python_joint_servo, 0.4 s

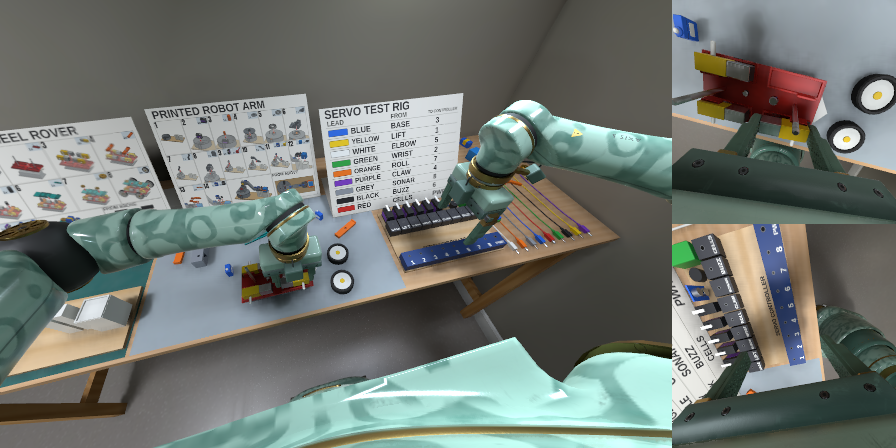R joints 81 77 -80 122 -129 106 101, 379 -358 143, 0 0 -100, -100 0 0, 97. L joints 79 15 -93 107 -145 113 57, 367 21 63, 0 8 -100, 2 -100 -8, 63. Torso joints 355. Base. Camera 133 -18 535, 60 -15 -78, -24 -97 0
right.servo_j([1.421, 1.348, -1.402, 2.127, -2.249, 1.856, 1.763])
right.gripper.move(0.097)
left.servo_j([1.371, 0.257, -1.622, 1.862, -2.539, 1.974, 0.990])
left.gripper.move(0.063)
torso.move(0.355)
base.move(0.000, 0.000, 0.000)

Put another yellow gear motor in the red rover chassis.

right.servo_j([1.420, 1.348, -1.402, 2.126, -2.248, 1.855, 1.761])
left.servo_j([1.331, 0.289, -1.600, 1.882, -2.555, 1.918, 1.001])
left.gripper.move(0.054)
